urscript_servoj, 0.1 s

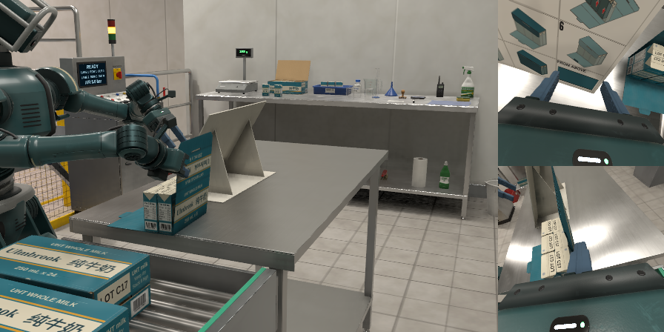R joints 73 50 -67 65 -50 65 -69, 616 -241 164, 30 81 -50, 94 -34 0, 0. L joints 60 48 -53 127 48 -91 -126, 488 169 158, 63 -11 -77, -17 -99 0, 78. Torso joints 428. Base. Camera 945 -1456 471, -13 96 -23, 99 14 0
servoj([1.2821, 0.8702, -1.1704, 1.1274, -0.8728, 1.1383, -1.1969]) # right
rq_move(255) # right
servoj([1.0539, 0.8326, -0.9234, 2.2130, 0.8351, -1.5862, -2.2010]) # left
rq_move(74) # left
set_torso([0.428])
set_base([0.000, 0.000, 0.0000])

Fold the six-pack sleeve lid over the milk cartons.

servoj([1.3437, 0.8298, -1.1663, 1.0673, -0.8802, 1.2058, -1.1815]) # right
rq_move(253) # right
servoj([1.0525, 0.8347, -0.9220, 2.2138, 0.8363, -1.5838, -2.2010]) # left
set_base([0.000, 0.000, 0.0002])
